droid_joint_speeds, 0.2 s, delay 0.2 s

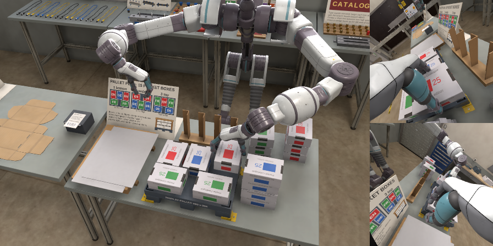R joints 87 70 -43 97 116 -92 -62, 632 -421 1082, 0 0 -100, 2 100 0, 31, tips 22 32 153, 30 83 155, 6 84 155. L joints 109 37 -87 86 110 -59 -47, 771 43 929, 0 0 -100, -3 100 0, 107, tips 21 5 154, 30 -122 155, 5 -122 154. Torso joints 436. Base. Camera 1796 176 2035, -70 -23 -67, -27 96 -5

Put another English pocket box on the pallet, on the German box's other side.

[0.01, 0.00, 0.00, 0.00, 0.00, -0.01, 0.00, 0.74, 0.000, 0.000, 0.000, 0.000, 0.000, 0.000, 0.000, 0.000, 0.000, -0.10, -0.07, -0.05, -0.11, -0.04, 0.09, -0.14, 0.23, 0.000, 0.000, 0.000, 0.000, 0.000, 0.000, 0.000, 0.000, 0.000, -0.002, 0.000, 0.000, 0.00]
